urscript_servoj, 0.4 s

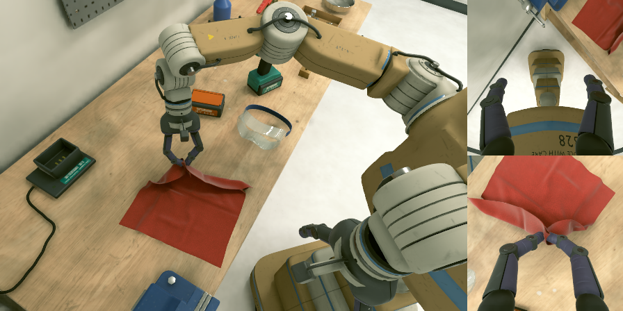R joints 105 36 -117 49 -75 39 109, 498 -372 82, 4 33 -94, 100 -6 2, 0, tips 0 -8 145, 0 8 145. L joints 147 -14 -117 75 -63 63 -89, 347 4 277, 0 0 -100, 0 -100 0, 126, tips 0 75 146, 0 -74 147. Torso joints 506. Camera 536 38 709, -22 -52 -82, -96 27 9
servoj([1.8269, 0.6292, -2.0377, 0.8565, -1.3113, 0.6755, 1.9048]) # right
rq_move(255) # right
set_thumb([0.000, -0.008, 0.145]) # right
set_index([0.000, 0.008, 0.145]) # right
servoj([2.5691, -0.2416, -2.0390, 1.3084, -1.1031, 1.0931, -1.5557]) # left
rq_move(0) # left
set_thumb([0.000, 0.075, 0.146]) # left
set_index([0.000, -0.074, 0.147]) # left
set_torso([0.506])

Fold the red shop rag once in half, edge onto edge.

servoj([1.7501, 0.8292, -1.9089, 0.8680, -1.2683, 0.6928, 1.9660]) # right
set_thumb([0.000, -0.002, 0.142]) # right
set_index([0.000, -0.001, 0.141]) # right
servoj([2.5687, -0.2405, -2.0398, 1.3091, -1.1029, 1.0930, -1.5567]) # left
